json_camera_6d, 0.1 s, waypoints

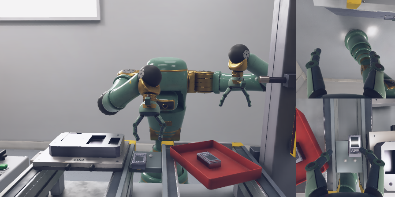R 2 102 690, -2 95 -31, -100 -1 2, 48, tips 0 -29 96, 0 29 97. L 304 20 918, 0 98 21, -100 -1 4, 83, tips 0 50 96, 0 -49 97. Camera 1215, 0 -98 -20
{"right": {"position": [0.002, 0.102, 0.690], "rotation": [-0.020, -0.312, -0.950, -1.000, -0.009, 0.024], "gripper": 0.048, "thumb": [0.000, -0.029, 0.096], "index": [0.000, 0.029, 0.097]}, "left": {"position": [0.304, 0.020, 0.918], "rotation": [-0.046, 0.206, -0.977, -0.999, -0.013, 0.045], "gripper": 0.083, "thumb": [0.000, 0.050, 0.096], "index": [0.000, -0.049, 0.097]}}

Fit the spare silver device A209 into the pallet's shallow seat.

{"right": {"position": [-0.020, 0.117, 0.690], "rotation": [-0.036, -0.312, -0.950, -0.999, -0.014, 0.042], "gripper": 0.049, "thumb": [0.000, -0.030, 0.096], "index": [0.000, 0.030, 0.096]}, "left": {"position": [0.304, 0.020, 0.918], "rotation": [-0.046, 0.205, -0.978, -0.999, -0.012, 0.045], "gripper": 0.083, "thumb": [0.000, 0.050, 0.096], "index": [0.000, -0.049, 0.097]}}
